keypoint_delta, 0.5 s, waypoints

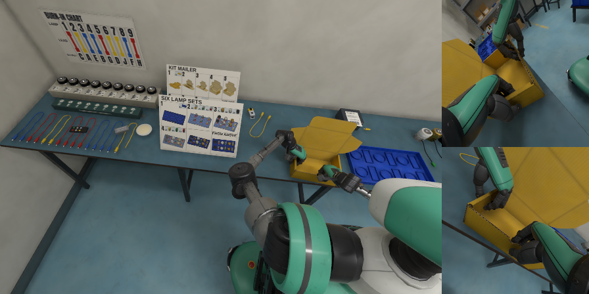R 541 897 454, 1 100 4, 14 -4 99, 0, tips 17 42 124, 23 54 125, 4 53 125, -12 53 120, -26 51 108. L 425 906 546, 0 100 1, -99 0 16, 4, tips 14 -36 123, 20 -55 125, 4 -57 124, -12 -58 120, -27 -59 109. Base. Camera 1746, 4 82 58, 100 -5 0

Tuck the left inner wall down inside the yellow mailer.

R500508500499500493500500502t502530485i496483492m501493496r500498499l500497499 L502506500504500497495500499t503485495i500509496m500503499r500502501l500500500 B500500500
